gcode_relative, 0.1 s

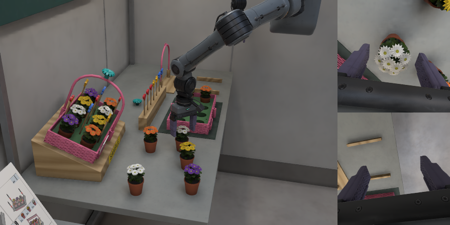R 240 -460 282, 0 0 -100, -100 -1 0, 93. L 394 389 99, 0 0 -100, 71 71 0, 86. Base. Camera 190 1732 834, 18 -88 -43, -98 -21 3

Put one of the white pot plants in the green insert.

T2 G91 G1 X0.5 Y-0.8 Z-10.5
